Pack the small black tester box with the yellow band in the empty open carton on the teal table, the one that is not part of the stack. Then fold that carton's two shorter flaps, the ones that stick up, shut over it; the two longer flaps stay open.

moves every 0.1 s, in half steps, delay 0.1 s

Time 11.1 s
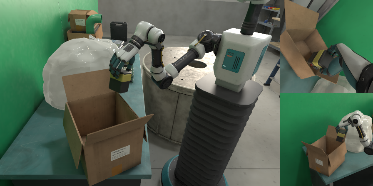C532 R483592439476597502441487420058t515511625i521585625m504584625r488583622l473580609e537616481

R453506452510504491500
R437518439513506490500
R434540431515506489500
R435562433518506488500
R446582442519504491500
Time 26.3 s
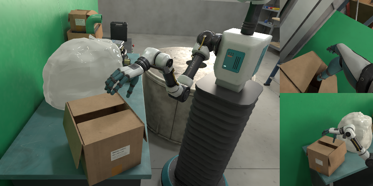C532 R484597403457583465450446433096t515488623i521606624m504606625r487607622l472604603e561628465

hold
hold
hold
hold
hold
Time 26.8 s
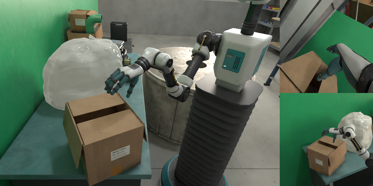C532 R484597403457583465450446433096t515488623i521606624m504606625r487607622l472604602e561628465

hold
hold
hold
hold
hold
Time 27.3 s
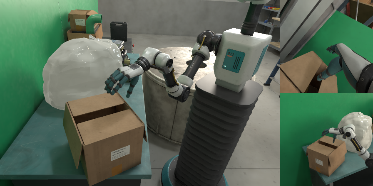C532 R484597403457583465450446433096t515488623i521606624m504606625r487607622l472604602e561628465

done
